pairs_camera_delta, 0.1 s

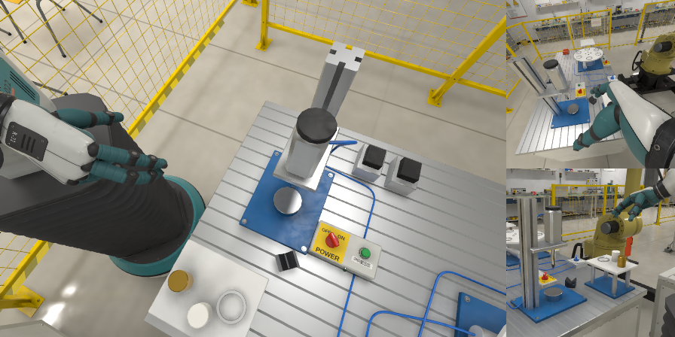R -175 -40 376, 50 -8 86, 66 68 -32, 96, tips 15 -12 123, 23 106 124, 6 106 125, -10 40 67, -22 39 60. Camera 716, 0 -43 -90

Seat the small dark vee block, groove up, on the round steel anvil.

position x=+1 y=+8 z=+17 rotation rx=-0.4 ry=-0.4 rz=+0.2 thumb thumb_x=+0 thumb_y=+0 thumb_z=+0 index index_x=+0 index_y=+0 index_z=+0 middle middle_x=+0 middle_y=+0 middle_z=+0 ring ring_x=+0 ring_y=+0 ring_z=-1 little little_x=+0 little_y=+0 little_z=-1
